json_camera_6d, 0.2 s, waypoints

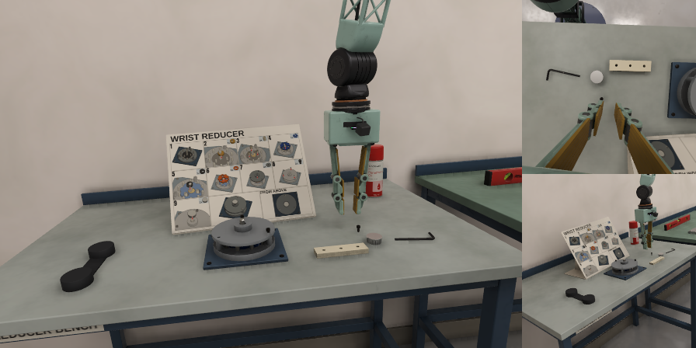R 229 77 821, 5 97 25, -100 4 4, 29. Base. Camera 367, -6 -97 -25
{"arm": {"position": [0.229, 0.077, 0.821], "rotation": [-0.026, 0.249, -0.968, -0.998, 0.041, 0.038], "gripper": 0.029}, "base": [0.000, 0.000, 0.000]}

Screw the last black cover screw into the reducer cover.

{"arm": {"position": [0.243, 0.081, 0.823], "rotation": [0.070, 0.243, -0.967, -0.996, 0.078, -0.053], "gripper": 0.029}, "base": [0.000, 0.000, 0.000]}
